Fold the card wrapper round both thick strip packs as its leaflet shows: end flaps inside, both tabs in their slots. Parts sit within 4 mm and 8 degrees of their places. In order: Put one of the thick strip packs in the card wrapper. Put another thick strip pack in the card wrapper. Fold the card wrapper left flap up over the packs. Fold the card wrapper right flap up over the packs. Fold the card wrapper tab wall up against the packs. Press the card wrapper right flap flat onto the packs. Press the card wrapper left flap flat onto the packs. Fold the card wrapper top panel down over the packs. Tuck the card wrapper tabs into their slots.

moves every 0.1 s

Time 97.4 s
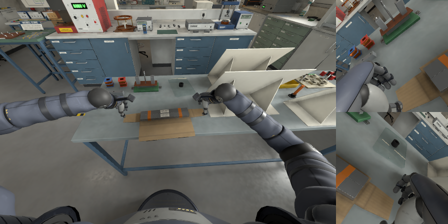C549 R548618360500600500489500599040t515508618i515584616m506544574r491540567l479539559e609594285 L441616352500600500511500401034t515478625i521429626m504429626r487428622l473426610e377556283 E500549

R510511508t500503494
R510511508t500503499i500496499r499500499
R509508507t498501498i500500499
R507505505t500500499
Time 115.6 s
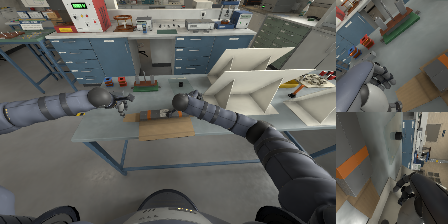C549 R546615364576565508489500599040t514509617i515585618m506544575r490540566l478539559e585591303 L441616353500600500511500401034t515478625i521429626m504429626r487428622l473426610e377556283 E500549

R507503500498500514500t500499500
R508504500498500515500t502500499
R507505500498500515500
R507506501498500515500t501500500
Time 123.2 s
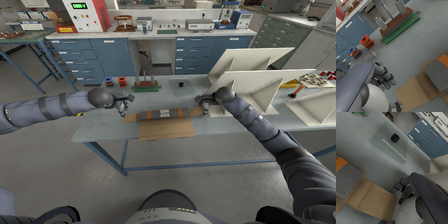C549 R551624364500600500489500599041t515509625i515586626m506544574r490540566l479539559e607598283 L441616353500600500511500401034t515478625i521429626m504429626r487428622l473426610e377556283 E500549

Rr500500497
Rt500497500i500503500m500500502r500500501l500500501
Rt500495500m500500503l500500502
Rt500494500
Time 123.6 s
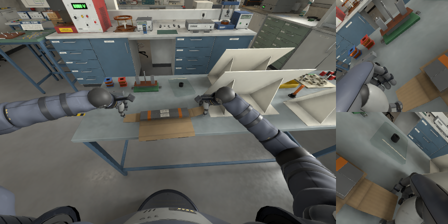C549 R551624364500600500489500599039t515510624i515583626m506543574r490540565l479539559e607598283 L441616353500600500511500401034t515478625i521429626m504429626r487428622l473426610e377556284 E500549

Rt500498500
hold
Rt500501500
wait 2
R500499499
R500498498
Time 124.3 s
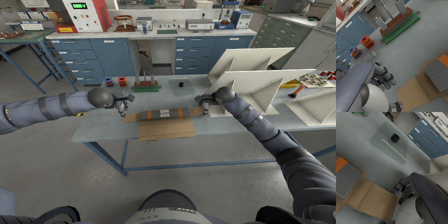C549 R551624364500600500489500599041t515508624i515585626m506544574r490540566l479539559e607598283 L441616353500600500511500401034t515478625i521429626m504429626r487428622l473426610e377556283 E500549

R500497498
R500498498
R500499498
R500500499
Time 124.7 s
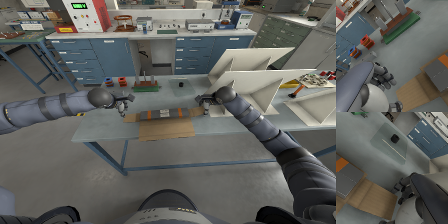C549 R551623363500600500489500599041t515508624i515585626m506544574r490540566l479539559e608598283 L441616353500600500511500401034t515478625i521429626m504429626r487428622l473426610e377556283 E500549

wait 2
Rt500504500i500497499
Rt500512500i500489499
Rt500512500i500489500
Rt500501500i500499500
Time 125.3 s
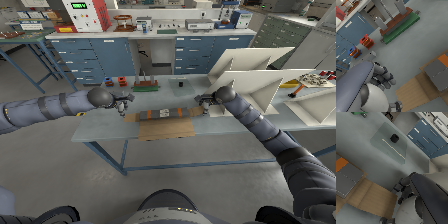C549 R551623363500600500489500599033t515514625i515580626m506544574r490540566l479539559e607598283 L441616353500600500511500401034t515478625i521429626m504429626r487428622l473426610e377556283 E500549

Rt500502500i500496500m500500499r500500499
Rt501507499i501491499m500500497r500500497l500501498
Rt501508499i501490499l501500497
Rt500510499i501488499m500500497r500500497l501501497
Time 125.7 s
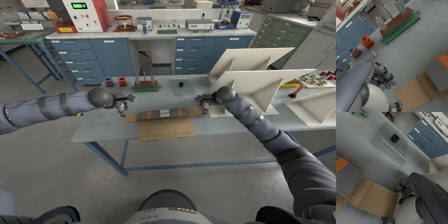C549 R551623363500600500489500599030t515516624i515577625m506544572r490540563l479539557e607598283 L441616353500600500511500401034t515478625i521429626m504429626r487428622l473426610e377556283 E500549

Rt500510499i501490499m500500497r500500497l501501498
Rt500509499i501492499m500500497r500500497l500500498
Rt501509499i501492499m500500497r500500497l500500498
R499499500t501507499m500500497r500500497l500500498
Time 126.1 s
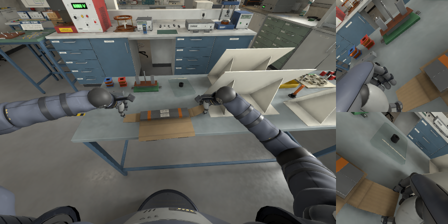C549 R551623363500600500489500599023t515520624i516572625m506544568r490540560l479540554e607598283 L441616353500600500511500401034t515478625i521429626m504429626r487428622l473426610e377556283 E500549

R499495500t501505500i500495500m500500497l500501498
R497490500t501503500i500496500m500500497r500501498
R495488500i500497500m500501499r500502499
R493487500t500502500i500498500m500500501r500502501l500500501
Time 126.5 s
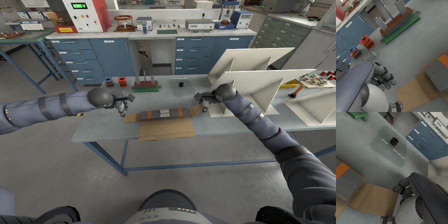C549 R550619363500600500489500599024t516519624i516572625m506544565r490541558l479541553e607597284 L441616353500600500511500401034t515478625i521429626m504429626r487428622l473426610e377556283 E500549

R491485499
R488485498i500499500m500500502r500500502l500500502
R485486498t500504500i500498500m500500502
R483487498i500497500r500499502
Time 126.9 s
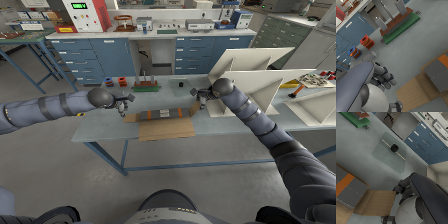C549 R544613363500600500489500599022t515521624i515572625m506544568r490542560l478541555e603596288 L441616353500600500511500401034t515478625i521429626m504429626r487428622l473426610e377556283 E500549

R482488498m500500502l501499501
R481489499
R480492499i500498500m500500502r500500502l501499502
R480495498t500499500i500501500m500500502
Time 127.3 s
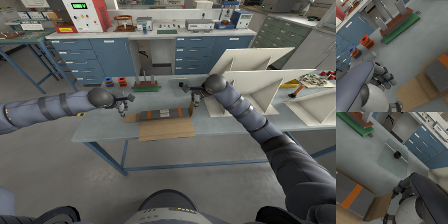C549 R535609362500600500489500599019t515523624i516570625m506544569r490541562l479539556e598595294 L441616353500600500511500401034t515478625i521429626m504429626r487428622l473426610e377556283 E500549

R481499497i500502500m500500502l500500502
R483500497m500500502r500500501
R490500498m500500502r500499501
Rt500499500r500499502l500500501
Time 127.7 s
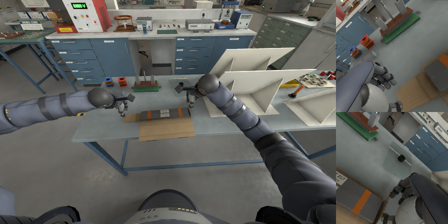C549 R530609361500600500489500599021t515522624i516572625m506544572r491540564l479539558e593596296 L441616353500600500511500401034t515478625i521429626m504429626r487428622l473426610e377556283 E500549

hold
Rm500500501
R499500500t500503500i500495500
R491502500500500502500t500508499i500491499m500500499r499500499
R484504499500500504500t501512498i501487498m500500497r500500497l500500498e493502502
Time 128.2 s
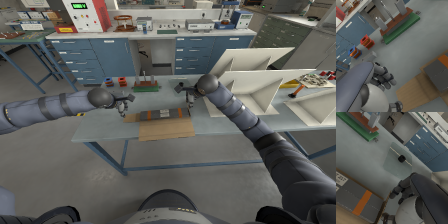C549 R528609361499600500489500599017t515524624i516568625m506543572r490540565l479539558e592596297 L441616353500600500511500401034t515478625i521429626m504429626r487428622l473426610e376556283 E500549

R485506499499500507500t501514497i501486496r500500497
R489507499499500510500t501511497i501489497m500500497r500500497l501501497
R492508498499500513500t501507498i501493498m500500497r500500497
R493509498499500515500m500500497l501501498
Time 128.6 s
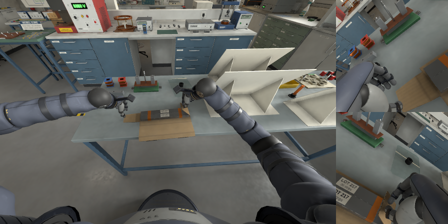C549 R522612361484599498489500599000t516538621i517554622m506543568r490540561l479540555e591600294 L441616353500600500511500401034t515478625i521429626m504429626r487428622l473426610e377556283 E500549

R494511499498500516500t500501500m500500497r500500497l500500498
R495511499498500515500t500500501i500500501m500500497l500500498
R496511499499500514500t500498502i499502502m500500497r500501498l500500498
R497511499499500512500i499503502m500501498l500501498
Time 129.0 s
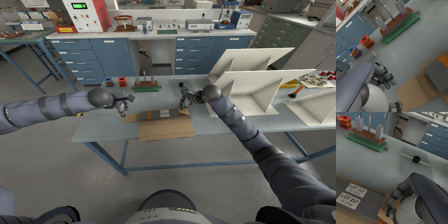C549 R519616360462592496489500599000t516539622i517554623m506544564r490540558l479540553e593606287 L441616353500600500511500401034t515478625i521429626m504429626r487428622l473426610e377556283 E500549

R497509499499500509500t500497501i499504501m500501500r499502499l500501499
R496508500499500507500t499491502i498508502m500500507r500499506l500499505
R496507500499500505500t499490503r500499506
R497504500500500503500t499491502i499505501
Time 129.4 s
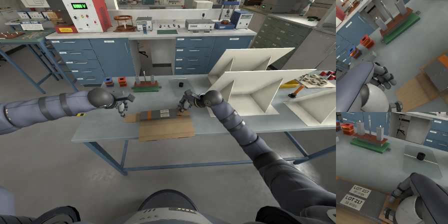C549 R517620360452587494489500599006t515532624i515562625m506544569r490540562l479540556e593610283 L441616353500600500511500401034t515478625i521429626m504429626r487428622l473426610e377556283 E500549

Rt500494501m500500502r500500502
Rm500500502r500500502l500500502
Rm500500502r500500502
R499500500t500500501m500500502r500500502
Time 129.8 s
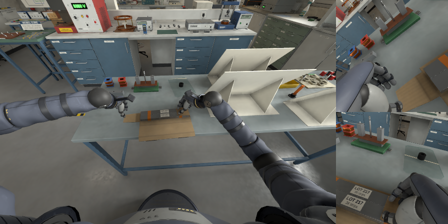C549 R516620360451587495489500599011t515527625i515563625m506543572r490540565l478540559e593610283 L441616353500600500511500401034t515478625i521429626m504429626r487428622l473426610e377556283 E500549

R498501500m500500502
R497501500t500502500l501499501
R496501499
R496501499t500503499
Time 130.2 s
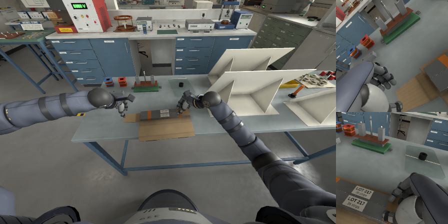C549 R515620360451587495489500599010t515528625i515563625m507543574r490540566l479539560e592610283 L441616353500600500511500401034t515478625i521429626m504429626r487428622l473426610e377556283 E500549

R495500499t499502499
R495500499
R496501500
R498501500t500501500
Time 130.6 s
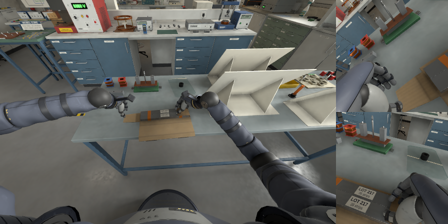C549 R513621360451587495489500599008t515530624i515563625m507543574r490540566l479539560e591611283 L441616353500600500511500401034t515478625i521429626m504429626r487428622l473426610e377556283 E500549

hold
hold
R499500500
hold
R498500499
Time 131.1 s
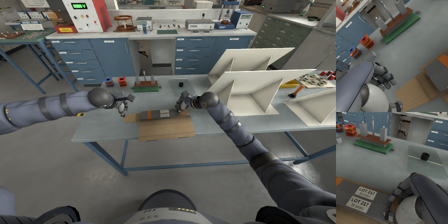C549 R513621360451587495489500599007t515531624i515563625m507543574r490540566l479539560e591611284 L441616353500600500511500401034t515478625i521429626m504429626r487428622l473426610e377556283 E500549

Rt500499500
R499499500
R500499500
hold
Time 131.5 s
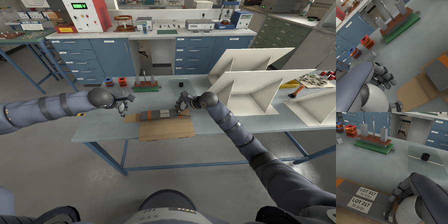C549 R512620360451587495489500599008t515530624i515563625m507543574r490540566l479539560e590611284 L441616353500600500511500401034t515478625i521429626m504429626r487428622l473426610e377556283 E500549

hold
R502500500
R503501500
R503501500
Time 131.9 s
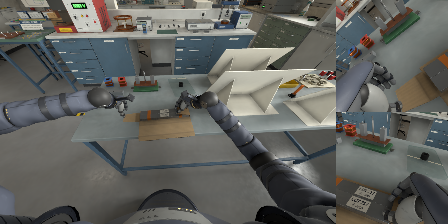C549 R513621360451587495489500599008t516530624i515563625m507543574r490540566l479539560e591611284 L441616353500600500511500401034t515478625i521429626m504429626r487428622l473426610e377556283 E500549

R504500500
R504500500
R504501500
R504501500
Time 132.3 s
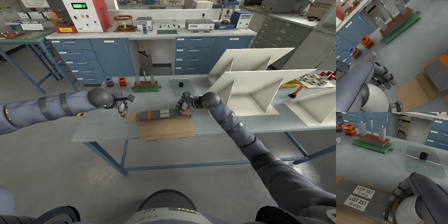C549 R515621360451587495489500599008t516530624i515563625m507543574r490540566l479539560e592611283 L441616353500600500511500401034t515478625i521429626m504429626r487428622l473426610e377556283 E500549

R504500500
R503500500t498499500
R502500500
hold
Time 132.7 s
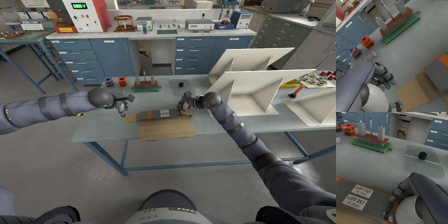C549 R516621360451587495489500599008t515531624i515563625m507543574r490540566l479539560e593611283 L441616353500600500511500401034t515478625i521429626m504429626r487428622l473426610e377556283 E500549

R501500500
hold
hold
Rt498499501
